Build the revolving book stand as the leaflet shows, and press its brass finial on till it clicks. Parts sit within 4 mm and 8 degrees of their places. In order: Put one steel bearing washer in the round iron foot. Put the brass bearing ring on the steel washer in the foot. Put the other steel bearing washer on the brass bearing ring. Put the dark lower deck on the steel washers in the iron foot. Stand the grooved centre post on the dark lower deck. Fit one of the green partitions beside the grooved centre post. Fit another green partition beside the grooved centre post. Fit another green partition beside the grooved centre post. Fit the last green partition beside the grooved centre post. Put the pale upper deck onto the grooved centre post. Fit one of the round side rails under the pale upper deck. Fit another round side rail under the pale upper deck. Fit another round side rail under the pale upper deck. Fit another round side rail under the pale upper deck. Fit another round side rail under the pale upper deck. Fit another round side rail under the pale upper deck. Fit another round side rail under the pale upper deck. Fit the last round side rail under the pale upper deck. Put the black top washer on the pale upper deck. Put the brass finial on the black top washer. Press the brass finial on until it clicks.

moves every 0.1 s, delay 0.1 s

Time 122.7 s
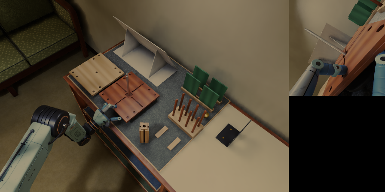C557 R463746396572479566515598515109t500516623i572545645m428546645e414675334

Rt500477518i517508489m484508489
Rt500480511i514508489m487506490
R500501500499500501500i500499500m499499500
Rt500494504i494495505m506495505
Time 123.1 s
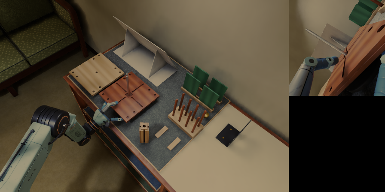C557 R463746396571478566516597516126t500493641i589554635m412554635e414675334

Rt500497503m508494506
Rt500498503i494495504m505495504
Rt500500501
hold
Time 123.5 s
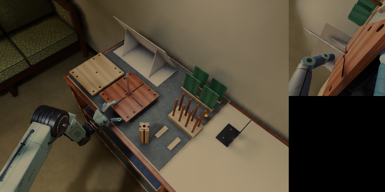C557 R463746396572479567515598515119t500486646i581547641m418547640e414674334

hold
R490501491
R480503481
R473503475t500499500
R470500472501501500500
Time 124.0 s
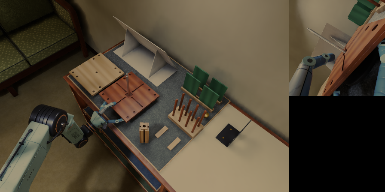C557 R458747392571479567515598514118t500487645i581547641m419547640e412674334

R473493474503506501500
R478486478505512503500
R490481484507519505500
R502478489510525507500
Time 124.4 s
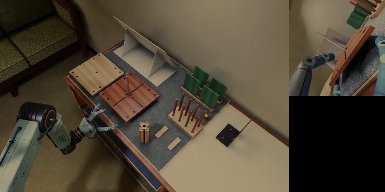C557 R447743380579479557514598517118t500486645i581547641m419547640e398668337

R509479490513527508500
R511481490515528509500
R511484491515527509500
R511485491516527509500
